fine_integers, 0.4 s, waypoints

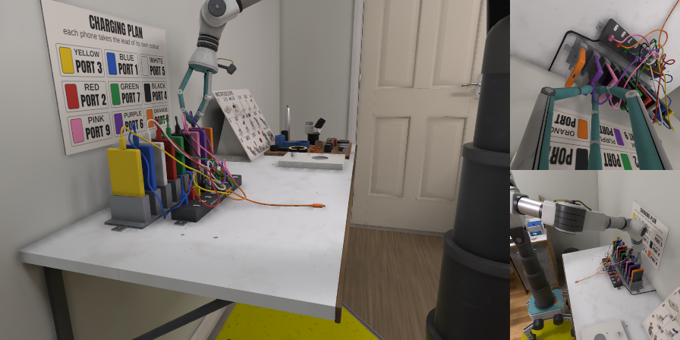R 680 -302 188, 17 22 -96, -6 97 22, 0, tips 0 -11 197, 3 2 199, -3 2 198. Base. Camera 214 562 286, 30 -92 -25, -95 -30 -2
68030,-30234,18839,-580,29448,3288,0,0,-1109,19675,336,220,19860,-289,240,19820,0,0,0

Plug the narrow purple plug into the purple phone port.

67955,-30375,18294,-820,29455,3685,6717,0,2292,18058,-4116,-2352,16709,4142,-2389,16673,20,0,-1
